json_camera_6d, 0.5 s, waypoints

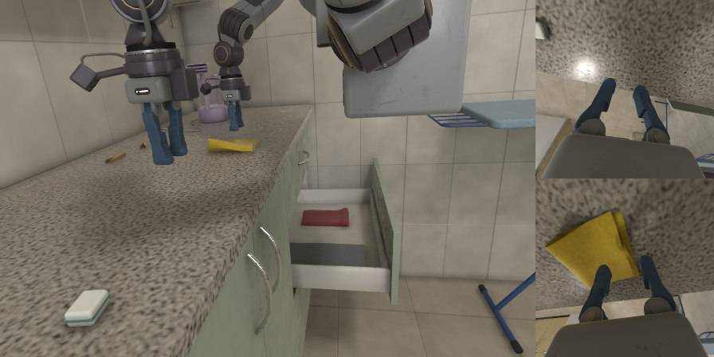R -84 -148 936, 8 95 31, 17 -32 93, 40. L -126 -38 446, 9 94 33, 21 -34 92, 25. Base. Camera 1115, -9 -94 -33
{"right": {"position": [-0.084, -0.148, 0.936], "rotation": [-0.982, 0.025, 0.189, 0.172, -0.317, 0.933], "gripper": 0.040}, "left": {"position": [-0.126, -0.038, 0.446], "rotation": [-0.974, 0.010, 0.225, 0.209, -0.338, 0.918], "gripper": 0.025}, "base": [0.000, 0.000, 0.000]}

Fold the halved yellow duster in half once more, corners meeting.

{"right": {"position": [-0.090, -0.182, 0.909], "rotation": [-0.977, 0.016, 0.215, 0.197, -0.341, 0.919], "gripper": 0.060}, "left": {"position": [-0.126, -0.038, 0.446], "rotation": [-0.974, 0.010, 0.226, 0.209, -0.338, 0.918], "gripper": 0.025}, "base": [0.000, 0.000, 0.000]}
